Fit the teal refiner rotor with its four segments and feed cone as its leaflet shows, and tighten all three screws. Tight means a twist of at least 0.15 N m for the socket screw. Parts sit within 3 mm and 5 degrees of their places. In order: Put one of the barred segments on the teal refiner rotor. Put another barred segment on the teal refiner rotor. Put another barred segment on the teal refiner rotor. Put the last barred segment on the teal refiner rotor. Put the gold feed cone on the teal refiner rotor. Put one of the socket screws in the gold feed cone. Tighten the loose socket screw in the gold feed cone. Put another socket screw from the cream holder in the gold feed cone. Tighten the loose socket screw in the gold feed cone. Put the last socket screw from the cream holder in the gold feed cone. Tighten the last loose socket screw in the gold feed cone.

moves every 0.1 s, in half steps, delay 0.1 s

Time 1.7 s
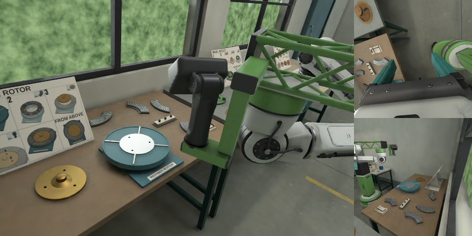C530 R630594477502597523566516427094e660577394

B509457501
B508463501
B507470500
B505478500
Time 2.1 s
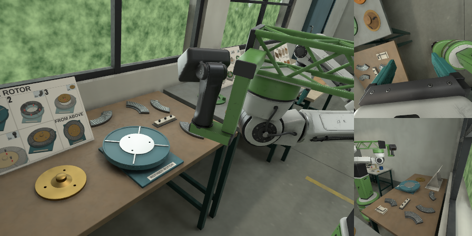C530 R634594494502597523566516427094e664577410

B503486500
hold
hold
hold
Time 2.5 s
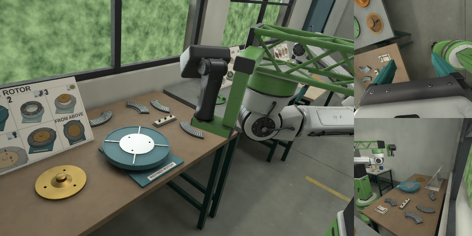C530 R634594497502597523566516427094e665577414

hold
hold
hold
R487504506502496499469e499486498
R473508513503492498500e497470499
